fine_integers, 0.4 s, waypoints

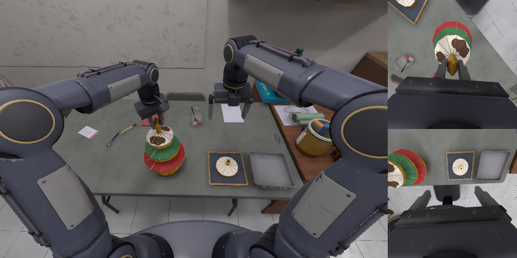R 464 -134 409, 0 0 -100, 0 -100 0, 110. L 495 135 336, 0 0 -100, -56 83 0, 27. Base. Camera 51 -2 802, 66 -2 -75, -3 -100 0
46376,-13354,40924,31408,0,-35,11000,49462,13541,33574,9198,-30005,36,2684,0,0,0

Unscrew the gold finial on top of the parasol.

46379,-13366,40926,31411,1,-33,11000,49469,13565,33594,21460,-22901,46,0,9,12,0
